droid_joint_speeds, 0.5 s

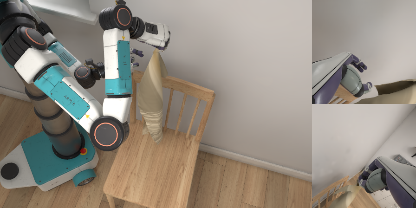R joints 40 65 -13 141 52 -106 70, 417 -298 1261, 19 6 -98, 90 -41 15, 0, tips 16 41 122, 23 49 119, 7 49 123, -8 29 64, -17 31 57. L joints 11 0 -74 93 94 69 7, 387 -189 1068, 72 -66 21, -69 -72 6, 40, tips 15 -20 122, 23 -74 123, 6 -75 123, -9 -31 78, -18 -32 70. Torso joints 555. Camera 41 -901 2142, 26 41 -88, 88 -48 3

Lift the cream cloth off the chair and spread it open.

[0.00, 0.00, 0.00, 0.00, 0.00, 0.00, 0.00, 1.00, 0.000, 0.000, 0.000, 0.000, 0.000, 0.000, 0.000, 0.000, 0.000, 0.000, 0.000, 0.000, 0.000, 0.000, 0.000, 0.00, 0.00, 0.00, 0.00, 0.00, 0.00, 0.00, 0.57, 0.000, 0.000, 0.000, 0.000, 0.000, 0.000, 0.000, 0.000, 0.000, 0.000, 0.000, 0.000, 0.000, 0.000, 0.000, 0.000]
